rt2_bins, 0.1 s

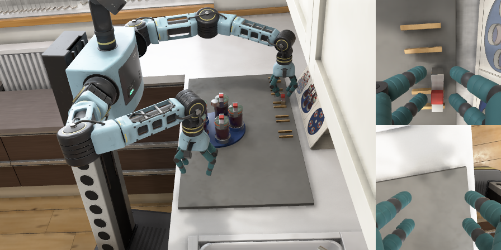R 403 -313 163, 0 0 -100, -100 0 0, 59, tips 19 -38 131, 19 38 131, -19 38 131, -19 -38 131. L 629 283 53, 0 0 -100, 100 9 0, 25, tips 18 21 131, 19 -21 131, -19 -21 131, -19 21 131. Base. Camera 670 -1290 1064, -22 77 -59, 97 21 -9

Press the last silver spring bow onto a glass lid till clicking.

0 128 128 128 128 128 128 119 128 128 128 128 128 128 128 128 128 128 128 128 128 128 128 128 128 128 196 128 128 128 128 128 128 128 128 128 128 128 128 128 128 128
